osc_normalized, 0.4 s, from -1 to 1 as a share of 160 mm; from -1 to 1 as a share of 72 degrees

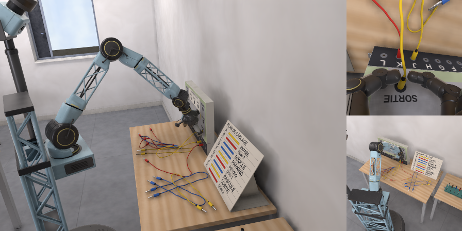R 818 -120 127, 40 2 -92, 18 98 10, 11, tips 0 -18 158, 30 125 157, 0 16 160, -30 125 157. Base. Camera -82 -1439 888, 45 81 -37, 86 -51 -7

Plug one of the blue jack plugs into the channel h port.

[-0.026, 0.006, 0.037, 0.000, 0.000, 0.000, 0.80, 0.000, -0.013, 0.002, 0.000, 0.000, 0.000, 0.000, 0.020, 0.000, 0.000, 0.000, 0.000, 0.000, 0.000, 0.000]
